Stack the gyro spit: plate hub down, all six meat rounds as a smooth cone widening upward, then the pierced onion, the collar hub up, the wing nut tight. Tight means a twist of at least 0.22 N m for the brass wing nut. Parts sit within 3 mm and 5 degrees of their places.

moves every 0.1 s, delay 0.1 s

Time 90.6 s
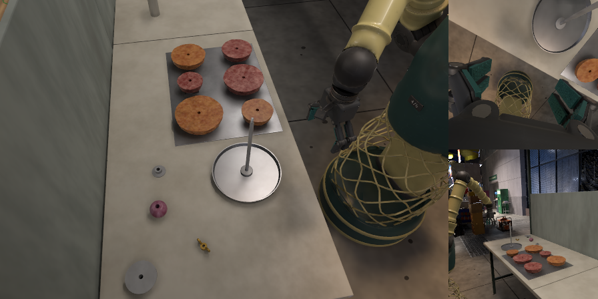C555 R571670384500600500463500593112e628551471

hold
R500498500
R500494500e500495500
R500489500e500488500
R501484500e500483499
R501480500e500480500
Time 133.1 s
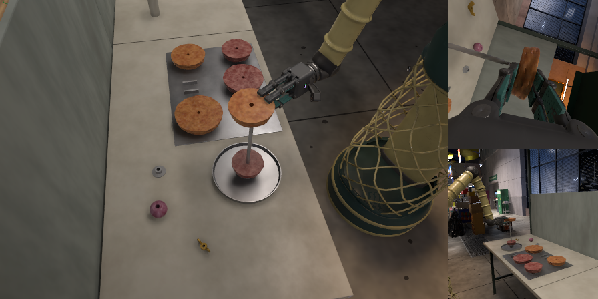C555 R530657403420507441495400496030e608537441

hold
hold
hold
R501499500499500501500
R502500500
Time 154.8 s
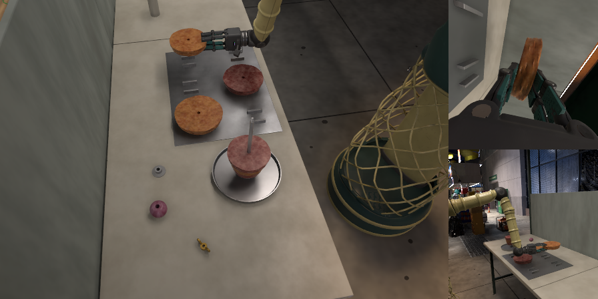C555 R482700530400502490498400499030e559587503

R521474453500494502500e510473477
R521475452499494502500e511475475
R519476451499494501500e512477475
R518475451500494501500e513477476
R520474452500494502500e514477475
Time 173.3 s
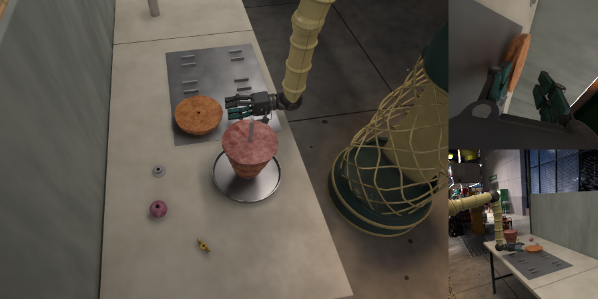C555 R505723456402517497483401499054e568591459

R497508502e498509501
Re499502502
hold
hold
R496505499
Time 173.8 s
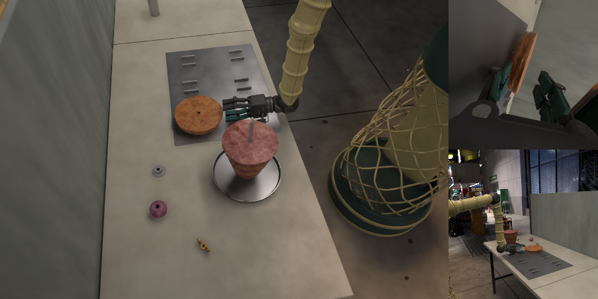C555 R504726457402518498482402499054e567596460

R491510499
R487508499
R486503499
R487500499
R490499499
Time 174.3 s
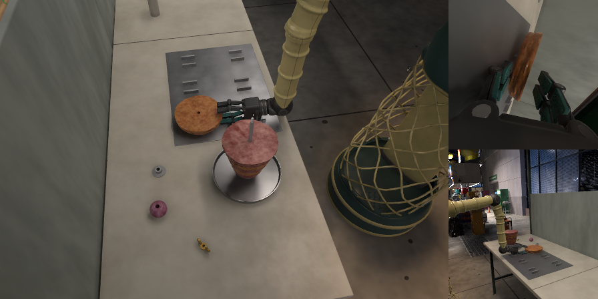C555 R498729456402517498483402499054e567599460

hold
R499500500
R500500500500500500460
R500499499500500500460
R500499499500500500461
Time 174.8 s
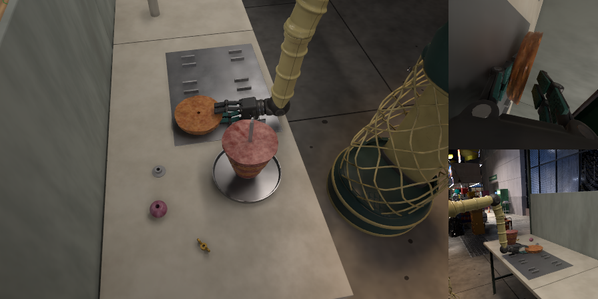C555 R496729456402518498482402499040e566600461

R500499500
hold
hold
hold
R500489500499500500500
R500477501499500502500
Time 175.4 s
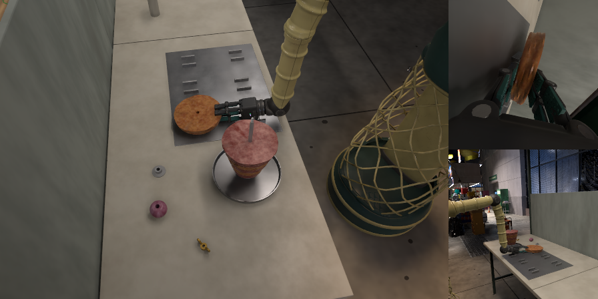C555 R496729456401517497483401499031e566600460

R501462500499500508500e503478501
R502450498500499513500e505478498
R505445493500495513500e508474495
R509446487499491510500
R513446485499487506500
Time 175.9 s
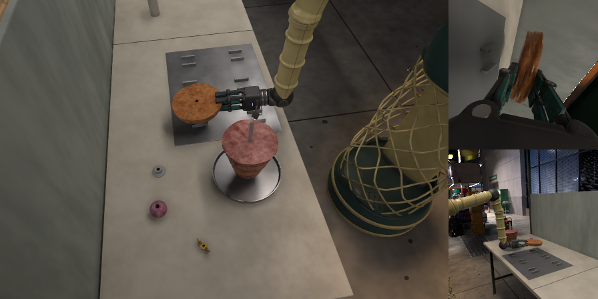C555 R497710455400507493493400499030e569586460

R516446485500485504500
R516448486500485504500e516460500
R514451485499485503500
R513451484499484503500
R515451483499484503500
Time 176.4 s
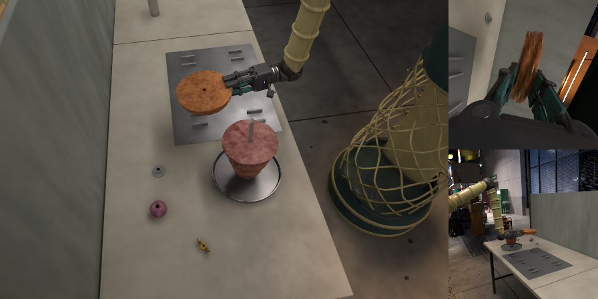C555 R505683447407505465496400498030e578562460

R519450479499485503500e523463502
R521450475499485503500
R523458470498485503500
R525469465498485503500
R528483460498487502500
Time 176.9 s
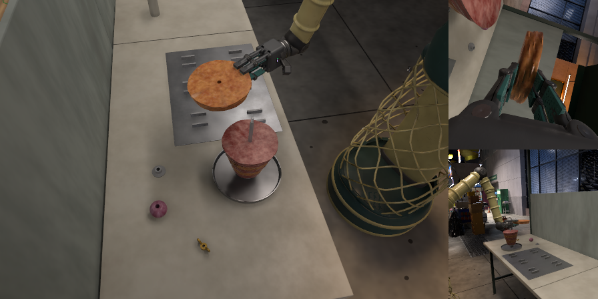C555 R515659435422506437496400496030e593540459

R530493458498489502500e510499485
R528499462498491502500e506504486
R524502468498493502500
R516504478498495502500
R511503484
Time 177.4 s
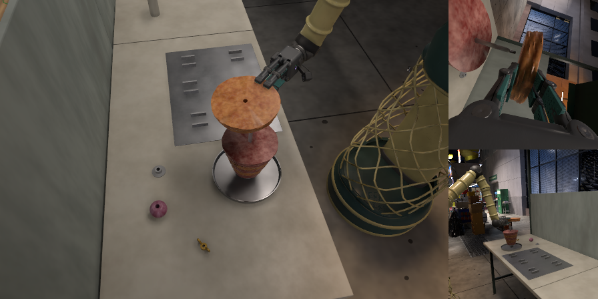C555 R530656415436506424496400495030e600537451

R505500492498499502500
R502498498497499502500
hold
hold
R501498499497500503500
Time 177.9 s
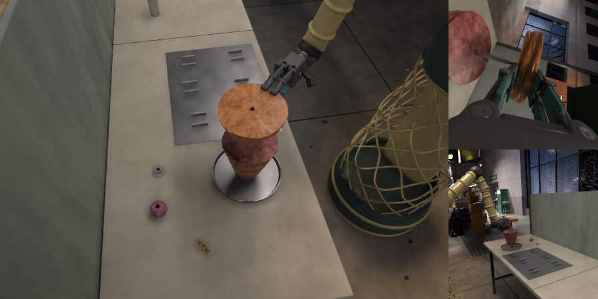C555 R533658411438505421497400496030e600539449

R502500499496500504500
R502503500496500503500
R502504501
R502503500497500502500
R502503500
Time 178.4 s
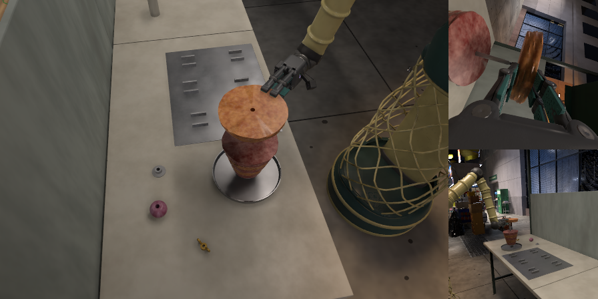C555 R533659411438502421498400498030e598542449

R501503500
R501503500498500502500
R501502500
hold
hold
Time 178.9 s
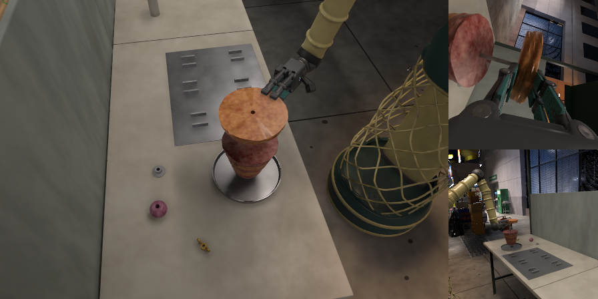C555 R533662411438501421499400499030e596544448

hold
hold
R501505500
R500514499
R500521499
R500524498
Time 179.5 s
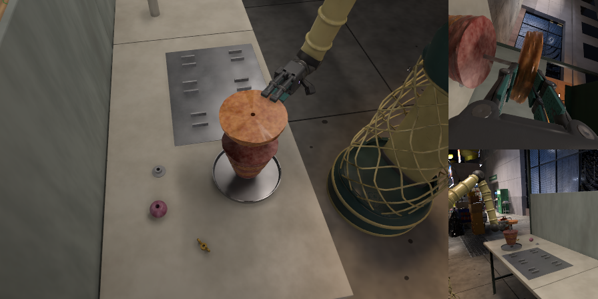C555 R533665411438501421499400499030e595548447

R501526499e484527496
R500530500500500500515e484528498
R500525500500500500506
R500517500
R501508500
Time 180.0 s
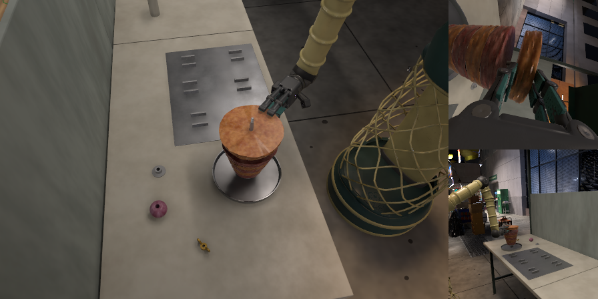C555 R533680411438502421499400498037e588561445

hold
hold
hold
hold
R504499504
R507500508
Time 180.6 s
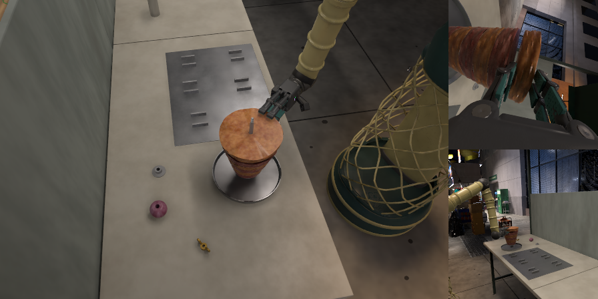C555 R533683411438501422499400499037e586564444

R509499511
R511499513
R514497516
R516495518501500499500
R511489513504500497500
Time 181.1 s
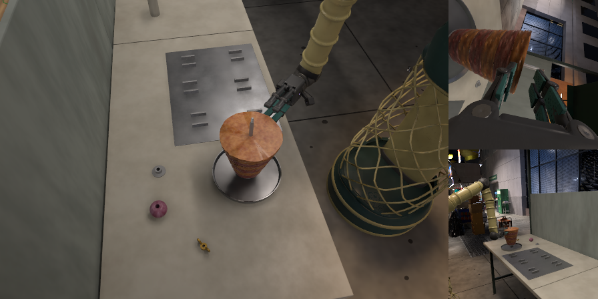C555 R539682418438501422499400499036e586563445

R505482506507500495500
R502475501510500492500e530453501
R501470500513500490500e540445502
R501466501514500490500
R501466501514500489500
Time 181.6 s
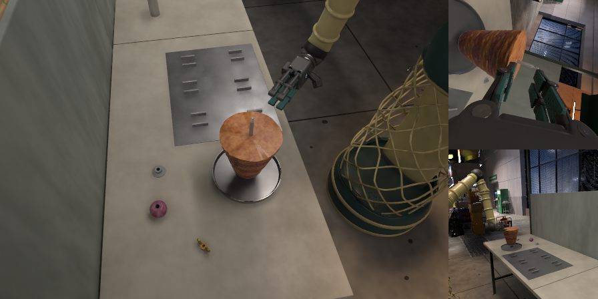C555 R541670420440523424486403482036e598544446

R501468501514500489500e547449513
R501469500513500489500e538449531
R501472501512500490500e532458532
R501475502510500492500e530468523
R501482500508500494500
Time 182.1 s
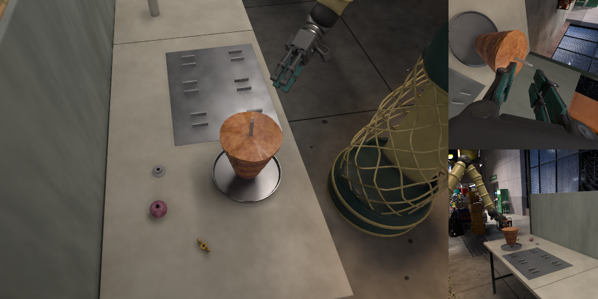C555 R542654421447551432468414460036e621517456

R500488499505500496500
R499493500503500498500
hold
hold
hold
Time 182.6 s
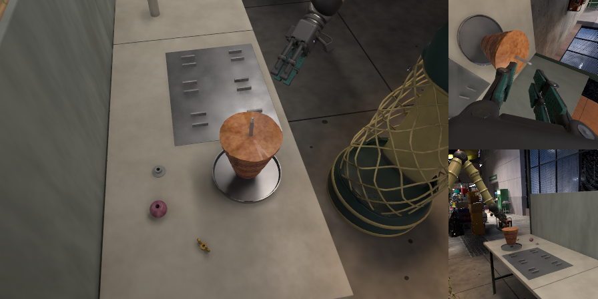C555 R542649421449558436464418455036e628510461

hold
hold
B503500500
B510500500
B521500500
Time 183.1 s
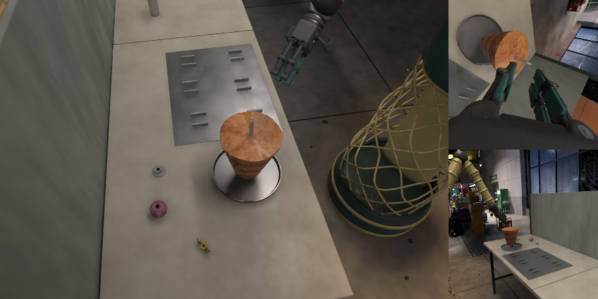C555 R541649421449558436464418455036e628510460

B532500500
B541500500
B549500499
B556500499
B560500500
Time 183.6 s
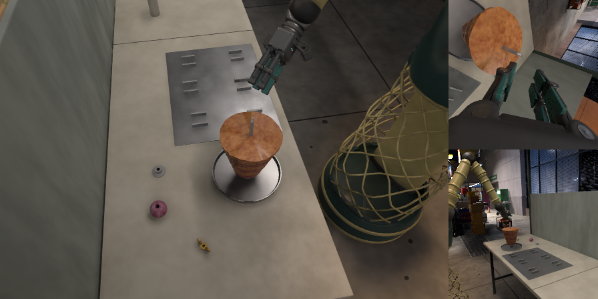C555 R522649411449558436464418455036e611510451

B562500500
B561500500
B558500500
B554500500
B548500500
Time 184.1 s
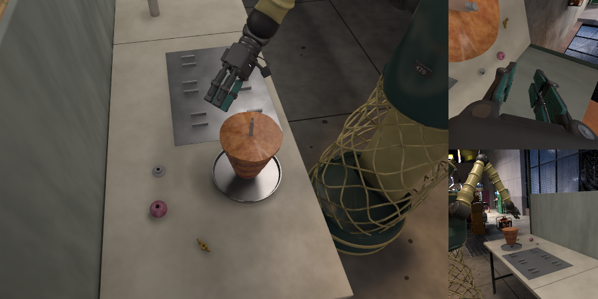C555 R493649395449558436464418455036e582510436

B540500500
B530500500
B519500500
hold
hold
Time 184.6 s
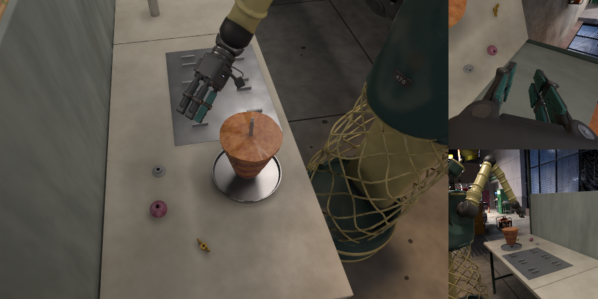C555 R478650387449558436464419455036e566510427

hold
hold
hold
hold
hold
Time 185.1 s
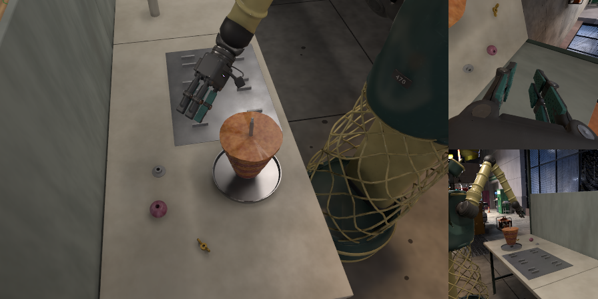C555 R478649387449558436464418455036e565510426

R499501497501502497540
R496504494503505494540
R494506491504508492540
R493506488505511489526
R492507487506512488500
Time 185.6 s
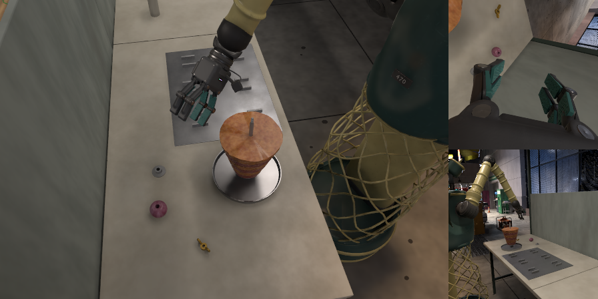C555 R477651384450566443452425455084e566510426

R490507486507512487500
R489508487507512487500
R489507488506512488500
R491506488506512488500
R492505487506512487500
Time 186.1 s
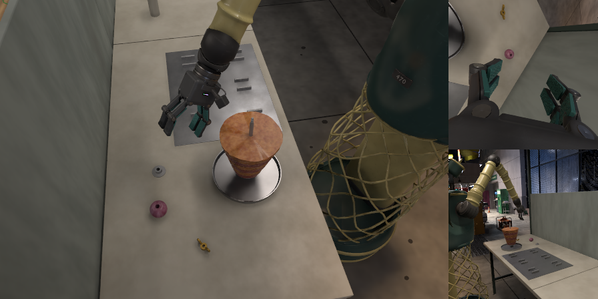C555 R471656377457582463426444462085e556511437

R490505487506512487500
R489506487506511487500
R489509486506511487500
R489513484506512488500
R487522484505512488500
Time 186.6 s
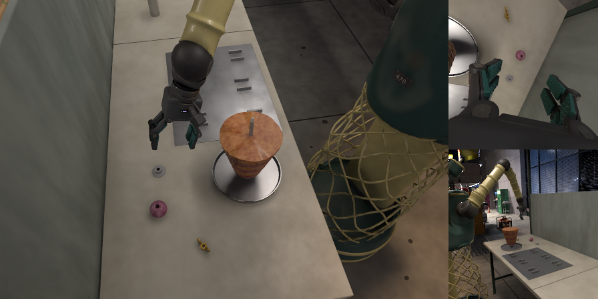C555 R465660369473594482408469475085e536522451

R484532484505511488500
R481542486505509490500
R481547488504508492500
R483549490503506494500
R484548492502505495500
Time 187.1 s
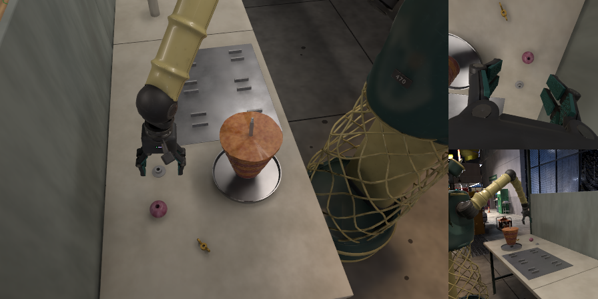C555 R456680362490599495401490491085e521544440

R484550493502505496500
R483551492502504496500
R484552491501504497500
R485550492501504498500
R491547494501502498500
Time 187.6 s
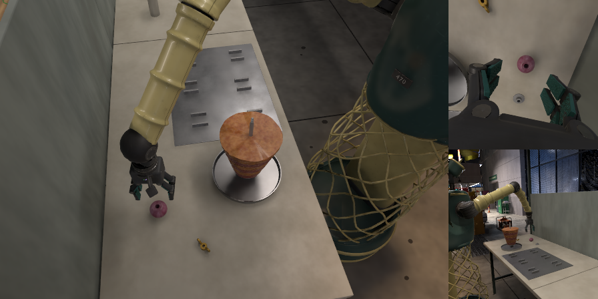C555 R447708358499600499400499500085e510571429

R496541496
R499530499
R500517500
R501507501
hold
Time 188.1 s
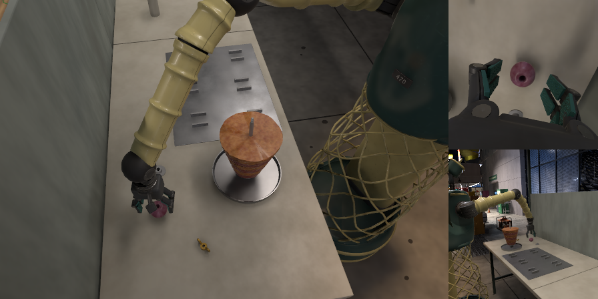C555 R445726356501600500400501501085e507589424

hold
R500499500500501500500
hold
hold
R500506500
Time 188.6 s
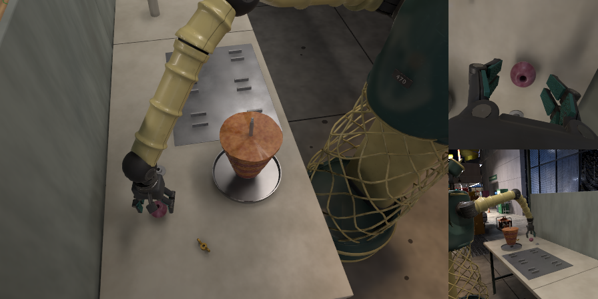C555 R445726356500600500400500502085e507589424

R500513501
R500517502
R500516501
R501515501
R501511500
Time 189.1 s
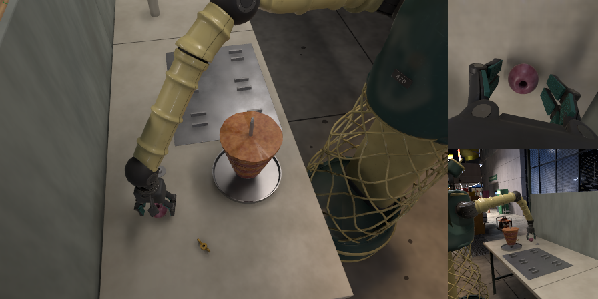C555 R445733357501600500400501502085e506594423

R502507500
hold
hold
R500499500500500501460
R500499500500500500460
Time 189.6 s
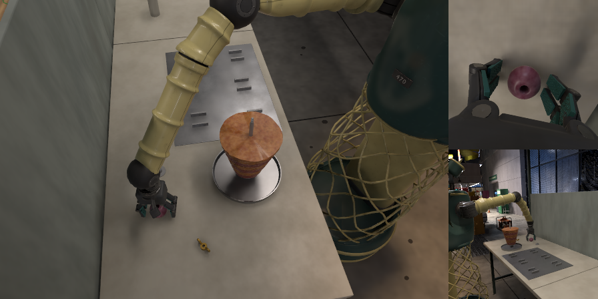C555 R445735357500600500400500502085e506597422

R500500500500500500460
R500500500500500500477
hold
hold
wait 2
R501490500
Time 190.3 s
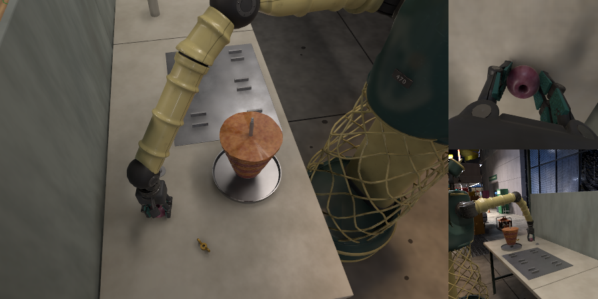C555 R445735357500600500400500502053e506596422

R502478501
R506464502500501500500e503469508
R511456504500502500500e505460511
R516453507500503500500e508454512
R521453509500505499500
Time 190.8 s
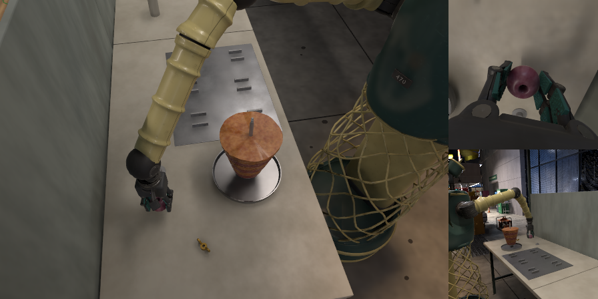C555 R448722358500600500400500503053e507583425

R524454511501505499500
R525452512501505499500
R526454512501506499500
R525455513500506499500
R524457513500506499500
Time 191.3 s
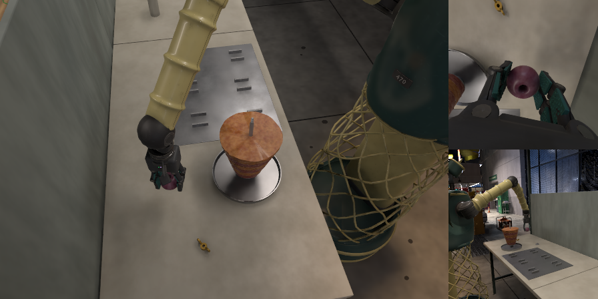C555 R460697364499600500401499513053e516556432

R524457512501505499500
R525456512501505499500
R526455513501506499500
R526455514500506499500e525463521
R527456514500506499500e526464522
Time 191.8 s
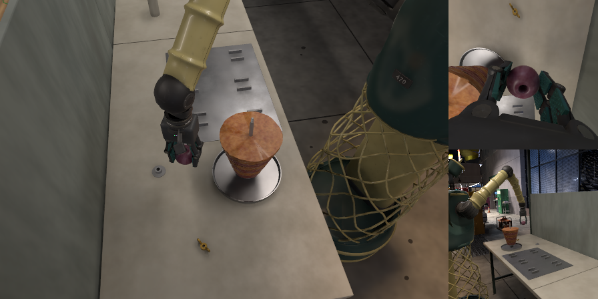C555 R474673371500600500403500523053e529533440

R532462515501505499500e528466519
R538469516501505500500
R543480519500505500500
R547488523500505499500
R548496524501504499500
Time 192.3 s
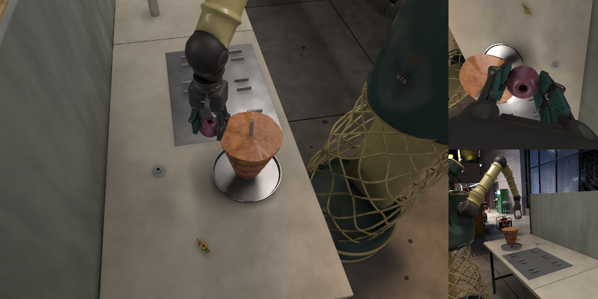C555 R492655380499600499405499533053e546514450

R547502522501503499500
R541506519501503499500
R534506516500503499500
R525504513
R516501509
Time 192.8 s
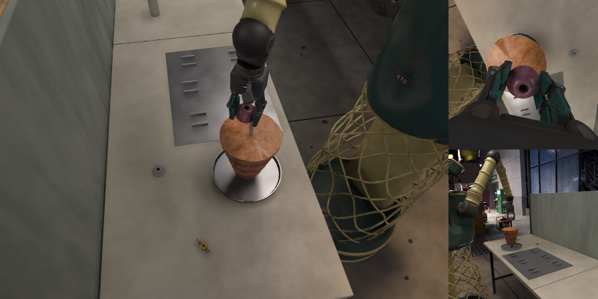C555 R516656392499600500408500539053e559505454

R508500504
hold
hold
hold
hold
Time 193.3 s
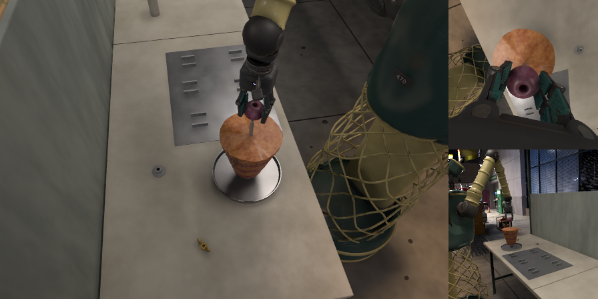C555 R520657394500600500408500539053e561503455

hold
R500501499
R499503499
R499505499
R500505499
